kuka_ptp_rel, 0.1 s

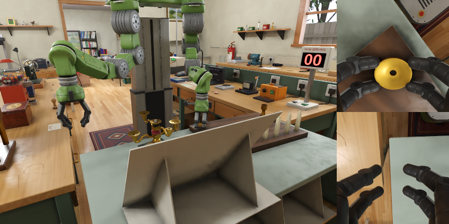R joints 47 -12 73 52 119 148 -17, 371 -508 1030, 0 0 -100, 0 100 0, 29, tips 18 -23 147, 18 22 147, -18 22 147, -18 -22 147. L joints -24 -39 72 62 38 -116 21, 377 67 895, 0 0 -100, -75 67 0, 35, tips 19 26 131, 18 -25 131, -18 -26 131, -18 26 131. Torso joints 819. Base. Camera 1176 -513 1321, -85 42 -33, 45 89 -2

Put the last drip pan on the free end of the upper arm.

R: GRIP(29.6)
L: GRIP(17.4)
L: SET_thumb({thumb_x 0.0, thumb_y -2.1, thumb_z -0.8})
L: SET_index({index_x 0.0, index_y 3.1, index_z -0.7})
L: SET_middle({middle_x 0.0, middle_y 3.0, middle_z -0.8})
L: SET_ring({ring_x 0.0, ring_y -2.8, ring_z -1.2})
